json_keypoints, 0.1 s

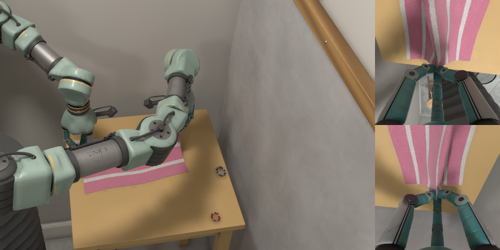R 638 -260 84, 0 0 -100, 93 37 0, 1, tips 0 -10 147, 7 4 147, -6 3 147. L 415 -86 85, 0 4 -100, -14 -99 -4, 0, tips 0 6 147, 10 -5 147, -6 -3 148. Camera -313 -823 1204, 62 34 -71, 54 -84 7
{"right": {"points": [638.5, -259.3, 204.1, 628.5, -263.6, 84.2, 647.6, -255.9, 84.1], "thumb": [0.0, -9.8, 146.9], "index": [7.2, 3.7, 146.7], "middle": [-6.3, 3.3, 147.4]}, "left": {"points": [414.6, -90.4, 204.7, 413.7, -96.0, 84.5, 416.5, -76.2, 85.2], "thumb": [0.0, 5.9, 147.1], "index": [10.0, -5.3, 147.1], "middle": [-5.5, -3.0, 147.6]}}

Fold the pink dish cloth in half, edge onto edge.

{"right": {"points": [651.7, -220.3, 238.2, 638.1, -227.9, 118.3, 664.2, -213.4, 118.2], "thumb": [0.0, 6.7, 137.3], "index": [-11.8, -7.1, 133.1], "middle": [16.1, -9.3, 131.7]}, "left": {"points": [409.3, -87.6, 237.0, 409.7, -93.1, 116.1, 410.0, -61.2, 118.9], "thumb": [0.0, -11.2, 137.2], "index": [-11.0, 6.6, 133.2], "middle": [15.4, 9.4, 132.1]}}
